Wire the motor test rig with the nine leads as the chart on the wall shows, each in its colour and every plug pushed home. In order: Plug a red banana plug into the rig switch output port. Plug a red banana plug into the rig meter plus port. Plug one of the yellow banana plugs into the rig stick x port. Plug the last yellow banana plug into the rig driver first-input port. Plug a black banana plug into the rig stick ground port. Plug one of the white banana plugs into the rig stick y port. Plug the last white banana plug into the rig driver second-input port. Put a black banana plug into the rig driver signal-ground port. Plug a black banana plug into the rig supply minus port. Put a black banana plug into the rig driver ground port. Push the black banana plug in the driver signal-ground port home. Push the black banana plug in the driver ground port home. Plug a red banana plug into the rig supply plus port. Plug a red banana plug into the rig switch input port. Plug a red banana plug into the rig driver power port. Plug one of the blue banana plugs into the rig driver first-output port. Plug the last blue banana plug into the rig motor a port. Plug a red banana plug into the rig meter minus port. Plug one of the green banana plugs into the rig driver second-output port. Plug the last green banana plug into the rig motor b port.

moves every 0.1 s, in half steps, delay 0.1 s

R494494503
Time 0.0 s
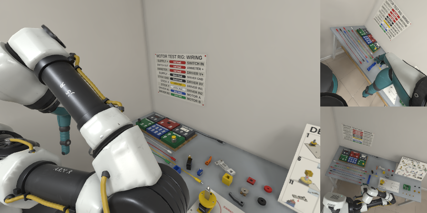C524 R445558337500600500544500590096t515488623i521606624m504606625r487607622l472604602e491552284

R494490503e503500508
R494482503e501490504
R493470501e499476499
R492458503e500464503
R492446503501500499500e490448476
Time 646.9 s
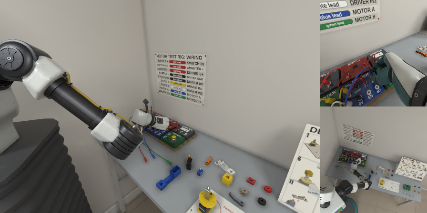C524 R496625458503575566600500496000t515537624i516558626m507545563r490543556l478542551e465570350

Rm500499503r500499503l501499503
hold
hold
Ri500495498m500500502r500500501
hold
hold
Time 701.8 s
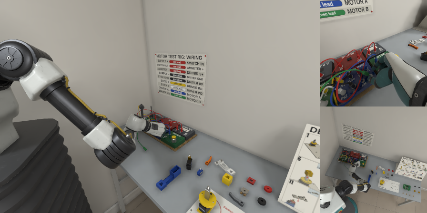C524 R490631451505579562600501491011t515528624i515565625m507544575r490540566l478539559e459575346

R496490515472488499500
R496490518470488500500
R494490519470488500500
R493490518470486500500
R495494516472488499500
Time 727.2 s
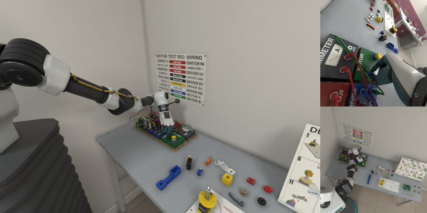C524 R502632446485599506536511407000t515537625i516556626m507544566r490541559l478540554e451560405

Rt500493500i499507499m500500504l501499505
Rt500493500i499507499
Rm500500502r500500502l500500503
Rt501496500r500500502
Rt501498500m500500502r500500502
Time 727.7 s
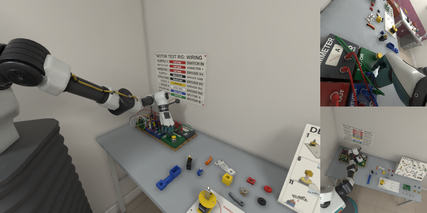C524 R502633446485599506536511407009t514529624i515563625m507544571r490540564l479539559e451560405

Ri500500501m500500502r500500502
hold
Rm499500502
Rt500501500
hold
R498500497
Rt500501500
Ri500500499
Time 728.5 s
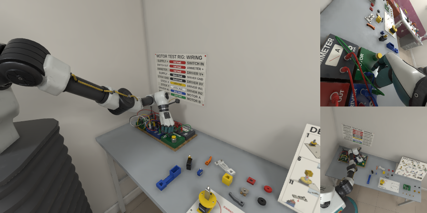C524 R502633446485599506536511407009t515529624i515563626m506544574r490540566l479539559e451560405

hold
hold
hold
hold
R493494500496500491500i500501501
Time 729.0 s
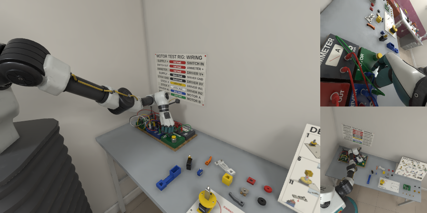C524 R502633446485599506536511407009t515530624i515563625m506544575r490540566l479539559e451560406

R491492502492500486500
R491494502493500488500
R494496499
hold
R496496495t499500500
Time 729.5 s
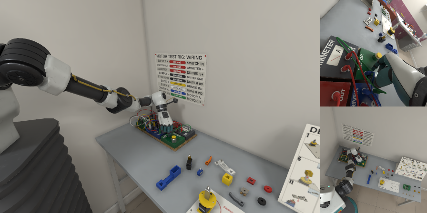C524 R502633447492600502537505407009t515530624i515564626m506544575r490540566l479539559e448560408

hold
hold
Rt500505500i500494500
hold
Rt500505500i500494500
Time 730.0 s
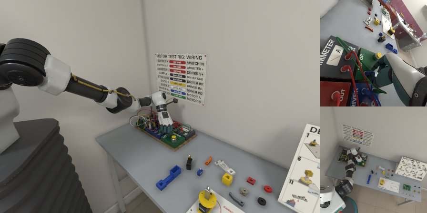C524 R502633447492600502537505407005t515532624i515561626m506544575r490540566l479539559e448560408

Rt500504500i501493500
Rt500501500i500497499
Rt501507498i502491497m500500498r500501499l500500499
Rt501512497i502487496m501500497r500500497l501500497
hold
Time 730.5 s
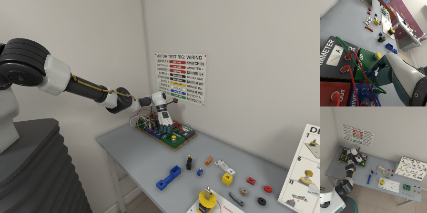C524 R502633447492600502537505407001t515535625i516557626m506544574r490540565l479539559e448560408

Rm500500497r500500497l501501497
Rm500500497r500500497l501500497
Ri502487496m500500497r500500497l500500498
Rm500500497r500500497l500500498
hold
